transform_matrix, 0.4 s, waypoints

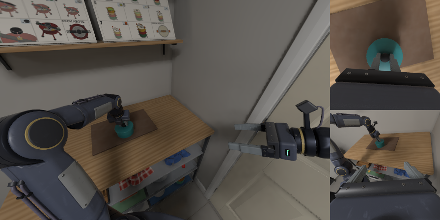R 346 -153 282, 32 84 -43, 90 -41 -14, 110. L 488 387 84, 30 13 -94, 40 -92 0, 26. Base. Camera 57 20 561, 79 18 -59, 23 -97 0
right matrix: 0.291 0.902 0.319 0.346 0.344 -0.410 0.845 -0.153 0.893 -0.136 -0.430 0.282; gripper: 0.110
left matrix: 0.866 0.400 0.300 0.488 0.378 -0.917 0.132 0.387 0.328 -0.001 -0.945 0.084; gripper: 0.026
base: 0.000 0.000 0.000

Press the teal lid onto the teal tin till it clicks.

right matrix: 0.290 0.902 0.319 0.346 0.344 -0.410 0.845 -0.152 0.893 -0.136 -0.429 0.282
left matrix: 0.866 0.400 0.300 0.487 0.378 -0.917 0.131 0.387 0.327 -0.001 -0.945 0.078; gripper: 0.000
